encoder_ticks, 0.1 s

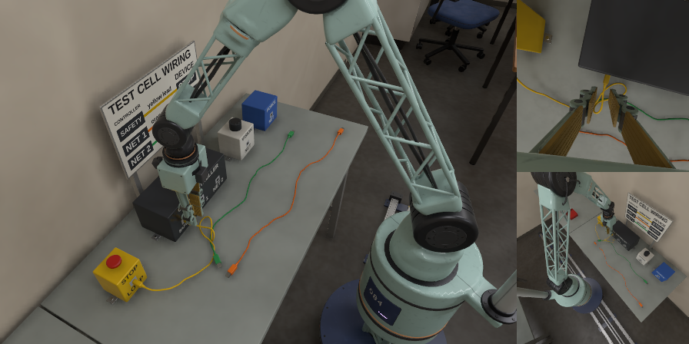R joints 43 29 116 0 35 10, 512 -455 108, 1 -1 -100, -80 -60 0, 28. Torso joints 5. Base. Camera 704 252 977, -37 -61 -70, -85 53 -2
2541,2373,3368,2046,2445,2157,28,5,0,0,2048

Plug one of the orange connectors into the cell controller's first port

2529,2357,3389,2051,2448,2058,36,5,0,0,2048
